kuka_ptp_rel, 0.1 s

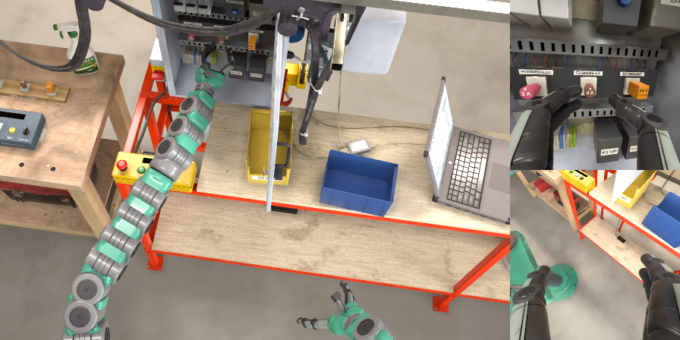R joints 23 -2 19 20 2 33 10, 407 -347 1257, 37 52 -77, 84 -54 3, 126, tips 0 -75 146, 12 74 147, -12 74 147. L joints 26 21 -17 2 -42 6 144, 1055 216 1312, 99 8 6, 8 -100 -1, 37, tips 0 27 146, 12 -26 147, -12 -26 147. Camera -39 -298 2731, 45 16 -88, 36 -93 2

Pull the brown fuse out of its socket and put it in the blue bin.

R: PTP_REL {A1 -0.05, A2 0.01, A3 -0.03, A4 0.00, A5 0.03, A6 -0.01, A7 0.02}
L: PTP_REL {A1 -2.47, A2 1.22, A3 1.51, A4 -1.06, A5 -2.64, A6 -0.22, A7 -0.66}
L: GRIP(36.7)
